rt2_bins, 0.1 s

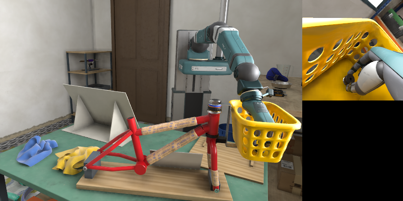R 837 26 934, 0 0 -100, 100 2 0, 8, tips 5 30 124, 17 60 125, 7 44 70. Base. Camera 1439 -322 1234, -97 2 -26, 2 100 2

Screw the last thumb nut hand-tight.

0 128 128 128 128 128 128 216 128 127 128 128 129 128 128 128 128 128 128 128
